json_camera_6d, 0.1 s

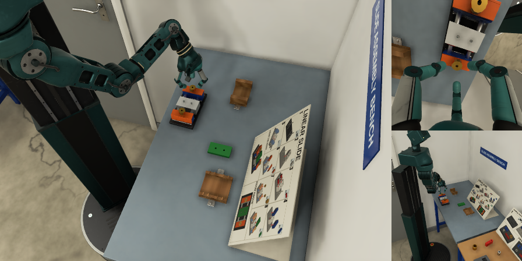R -14 -191 1344, 7 54 84, -84 -42 34, 50, tips 0 -33 152, 29 17 152, -29 17 152. Base. Camera 1128, -6 -54 -84
{"arm": {"position": [-0.014, -0.191, 1.344], "rotation": [-0.538, 0.729, -0.423, -0.840, -0.424, 0.338], "gripper": 0.050, "thumb": [0.000, -0.033, 0.152], "index": [0.029, 0.017, 0.152], "middle": [-0.029, 0.017, 0.152]}, "base": [0.000, 0.000, 0.000]}

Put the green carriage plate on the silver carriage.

{"arm": {"position": [-0.010, -0.185, 1.336], "rotation": [-0.531, 0.733, -0.426, -0.845, -0.417, 0.335], "gripper": 0.057, "thumb": [0.000, -0.039, 0.152], "index": [0.034, 0.020, 0.152], "middle": [-0.034, 0.020, 0.152]}, "base": [0.000, 0.000, 0.000]}
